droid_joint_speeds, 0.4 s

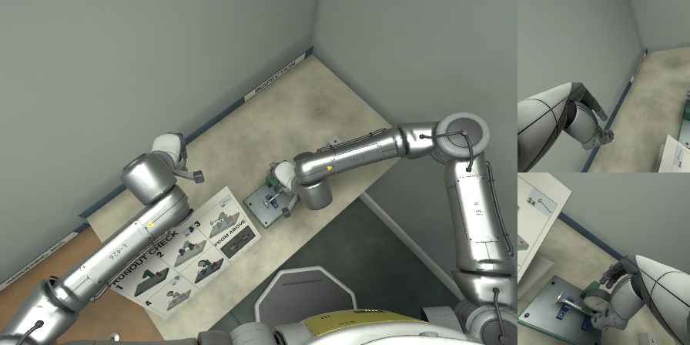R joints 96 28 -89 106 -126 63 -98, 519 107 167, 2 -1 -100, 88 48 2, 60, tips 12 13 134, 26 88 136, 7 88 136, -11 43 71. L joints 129 102 -119 135 78 -59 61, 541 370 390, 0 0 -100, -100 0 0, 11, tips 15 -31 134, 17 -70 136, 7 -47 80, -11 -43 71. Torso joints 793. Base. Camera 237 192 1118, 33 -2 -94, -11 -99 -2

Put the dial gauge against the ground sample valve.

[0.10, 0.07, 0.07, 0.02, 0.16, 0.02, -0.07, 0.25, -0.005, -0.026, 0.000, 0.000, 0.026, 0.000, 0.000, 0.026, 0.000, 0.000, 0.000, 0.000, 0.00, 0.00, 0.00, 0.00, 0.00, 0.00, 0.00, 0.90, 0.000, 0.000, 0.000, 0.000, 0.000, 0.000, 0.000, 0.000, 0.000, 0.000, 0.000, 0.000, 0.000, 0.000, 0.000, 0.000]
